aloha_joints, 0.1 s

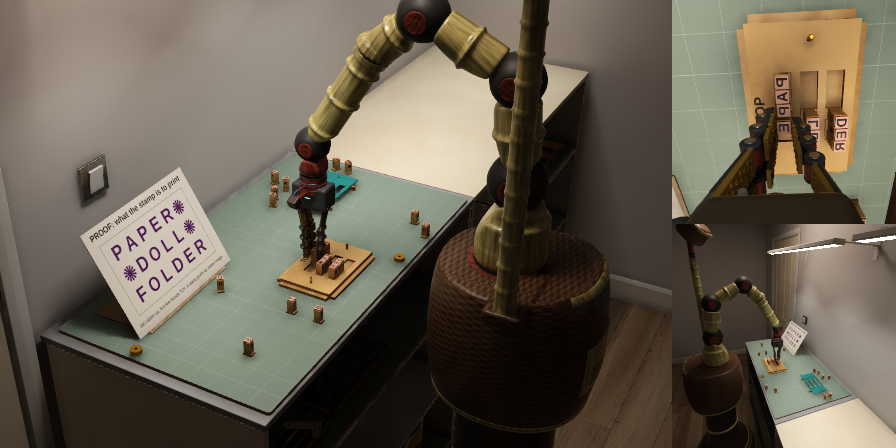R joints -5 5 47 97 0 31 96, 502 46 979, -1 0 -100, -100 2 1, 15. Torso joints 331. Base. Camera -510 1759 2228, 42 -75 -51, -87 -49 0
[-0.094, 0.087, 0.817, 1.692, 0.002, 0.548, 1.678, 0.11, 0.331, 0.000, 0.000, 0.000]

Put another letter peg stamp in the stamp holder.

[-0.093, 0.093, 0.821, 1.690, 0.002, 0.539, 1.678, 0.07, 0.331, 0.000, 0.000, 0.000]
